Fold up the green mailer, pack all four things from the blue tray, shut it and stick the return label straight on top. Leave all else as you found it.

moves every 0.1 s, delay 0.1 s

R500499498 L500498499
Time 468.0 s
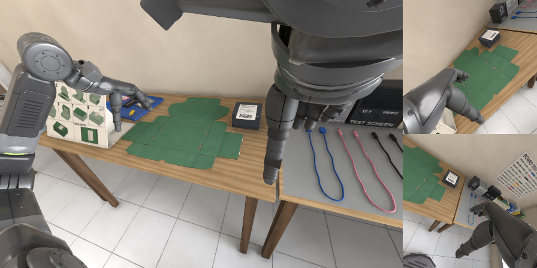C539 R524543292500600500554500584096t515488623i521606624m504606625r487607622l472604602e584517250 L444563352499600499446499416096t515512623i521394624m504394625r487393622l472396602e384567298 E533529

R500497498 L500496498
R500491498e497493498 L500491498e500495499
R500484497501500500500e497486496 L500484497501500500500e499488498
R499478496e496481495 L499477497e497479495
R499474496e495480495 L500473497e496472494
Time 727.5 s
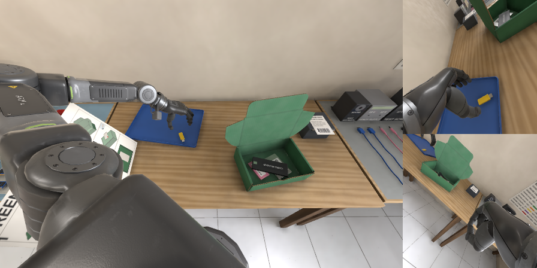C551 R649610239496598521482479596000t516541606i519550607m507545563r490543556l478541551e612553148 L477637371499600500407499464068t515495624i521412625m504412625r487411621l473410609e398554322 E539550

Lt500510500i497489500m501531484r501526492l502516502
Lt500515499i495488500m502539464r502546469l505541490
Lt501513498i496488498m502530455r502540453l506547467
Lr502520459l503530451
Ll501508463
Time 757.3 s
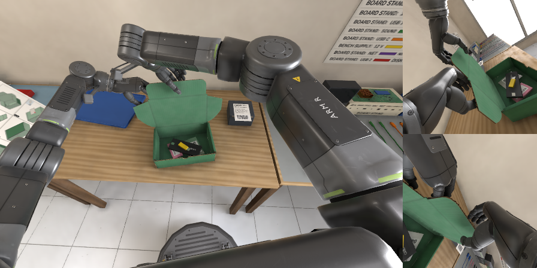C553 R479593374551586500485508599046t515516625i521577625m504577625r488578622l472580609e533546321 L450612372540591508410541483030t515476624i521430626m504431625r487430622l472428609e407583291 E491551

R503498498
hold
L502498499
hold
Li500499499
R501499498t500505500i500496500m500496500r500495500l500496500
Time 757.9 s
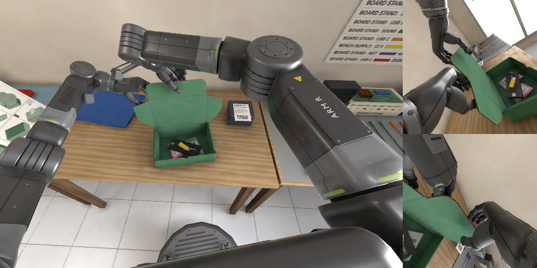C553 R480593374551586500485508599046t515516625i521577625m504577625r488578622l472580609e534545321 L451612372540591508410541483029t515476624i521431626m504431625r487430622l472428609e408583291 E491551

R502499496502500501500i500495500m500495500l500495500
R502500495503500501500t500505500i500495500m500495500r500494500l500495500
Rt500505500i500495500m500495500r500494500l500495500
Ri500495500m500495500r500494500l500495500
Rt500504500i500495500m500495500r500494500l500495500 Li500500501
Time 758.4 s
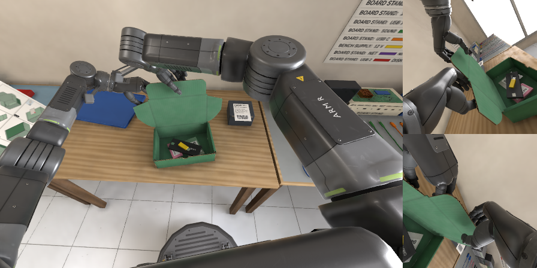C553 R480593373550587503485505599031t515523625i521569625m504570625r488569622l472572609e535546322 L451611372540591508410541483030t515476624i521430625m504431625r487430622l472428609e407583291 E491551

Rt500505500i500495500m500495500r500494500l500495500
Rt499505500i500495500m500495500r500494500l500495500
Rt499505500i500495500m500495500r500494499l500495500 Li500501500
Rt500505500i500495500m500495500r500494499l500495500
Rt500505500i500495500m500495500r500494500l500495500
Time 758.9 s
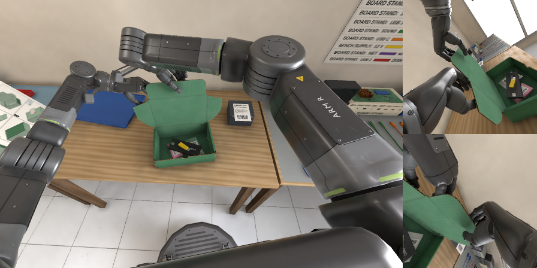C553 R480593373550587503485506599017t515530625i521562625m504562625r488560621l472564609e535546322 L451611372540591508410541483030t515476624i521431626m504431625r487430622l472428609e408583291 E491551

Rt500505500i500495500m500495500l500495500
Rt500505500i500495500m500495500r500495500l500494500
Rt500506500i500494500m500495500r500495500l501494500
Rt500506500i500494500m500495500r500496500l501494500
Rt500500499i500495500m500495500
